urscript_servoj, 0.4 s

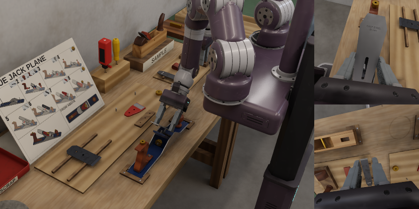R joints 15 28 31 120 2 0 -16, 319 -257 1016, 0 0 -100, 0 100 0, 28. L joints -46 44 60 71 -41 49 -5, 281 119 938, 0 71 -71, 100 0 0, 51. Torso joints 896. Base. Camera -217 1101 1836, 38 -71 -59, -86 -51 5
servoj([0.2560, 0.4883, 0.5481, 2.0959, 0.0288, 0.0065, -0.2828]) # right
rq_move(180) # right
servoj([-0.8025, 0.7624, 1.0448, 1.2429, -0.7124, 0.8506, -0.0826]) # left
rq_move(118) # left
set_torso([0.896])
set_base([0.000, 0.000, 0.0000])

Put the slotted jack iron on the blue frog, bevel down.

servoj([-0.8032, 0.7866, 1.0396, 1.2270, -0.7133, 0.8641, -0.0809]) # left
rq_move(145) # left
set_base([0.000, 0.000, -0.0002])
